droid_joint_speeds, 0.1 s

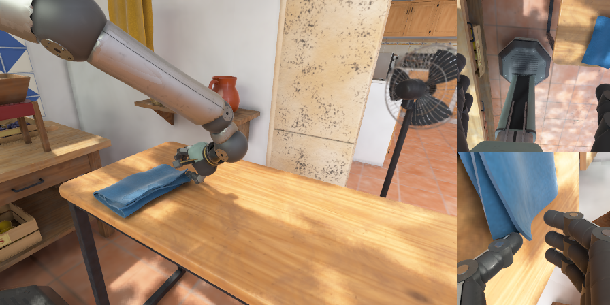R joints 59 59 -103 40 -31 73 22, 524 -491 823, 26 79 -55, 16 53 83, 22, tips 0 -21 145, 23 19 147, 0 19 146, -23 19 147. L joints 151 -8 -122 76 -69 68 -102, 482 -63 1307, 0 0 -100, 0 -100 0, 126, tips 0 76 145, 23 -74 147, 0 -74 147, -23 -74 147. Torso joints 776. Camera 18 -933 1154, 79 47 -39, 52 -86 2

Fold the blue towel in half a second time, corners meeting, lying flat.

[0.07, 0.12, 0.11, 0.37, -0.15, -0.34, 0.00, 0.82, 0.000, 0.000, 0.000, 0.000, 0.000, 0.000, 0.000, 0.000, 0.000, 0.000, 0.000, 0.000, 0.00, 0.01, 0.00, 0.01, 0.00, 0.00, 0.00, 0.00, 0.000, 0.000, 0.000, 0.000, 0.000, 0.000, 0.000, 0.000, 0.000, 0.000, 0.000, 0.000, 0.000]
